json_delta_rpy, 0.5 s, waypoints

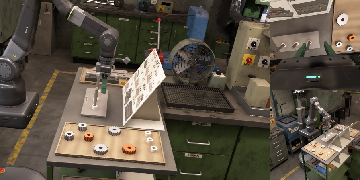R 521 -121 151, 0 1 -100, -3 -100 -1, 64. Base. Camera 540 -1416 737, 9 91 -41, 99 -3 13

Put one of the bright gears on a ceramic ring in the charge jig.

{"arm": {"position": {"x": 59.5, "y": -140.6, "z": -75.4}, "rotation": {"roll": -0.5, "pitch": -0.3, "yaw": -2.5}}, "base": {"forward": 0.1, "left": -0.1, "turn_left": 0.0}}
